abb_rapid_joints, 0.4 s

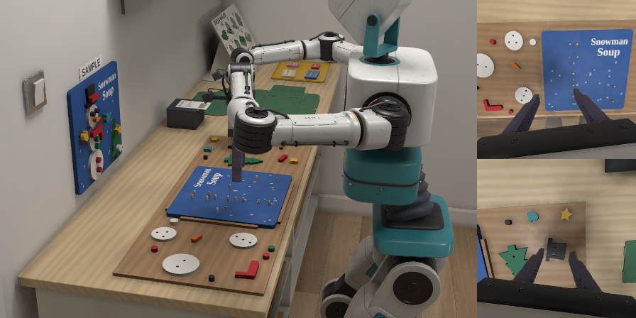R joints 84 63 -88 89 87 -86 41, 486 -393 856, 0 0 -100, -26 -97 0, 62. L joints 94 30 -85 108 95 -95 83, 409 89 949, 1 -1 -100, 8 -100 1, 83. Torso joints 330. Base. Camera 132 1714 1701, 15 -90 -40, -98 -17 1
T_ROB_R: MoveAbsJ [83.5,62.8,-88.2,89.2,86.9,-85.8,41.5], vmax, fine, tool0;
T_ROB_R: g_MoveTo 61.6;
T_ROB_L: MoveAbsJ [94.2,30.1,-85.0,108.1,95.4,-95.0,82.9], vmax, fine, tool0;
T_ROB_L: g_MoveTo 83.5;
Set_torso [330.1];
Set_base [0.0,0.0,0.0];

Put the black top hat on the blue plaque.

T_ROB_R: MoveAbsJ [83.5,62.4,-88.2,88.8,87.1,-86.0,41.4], vmax, fine, tool0;
T_ROB_L: MoveAbsJ [87.3,48.8,-89.2,120.3,87.6,-89.9,79.8], vmax, fine, tool0;
Set_base [0.0,-0.1,0.0];
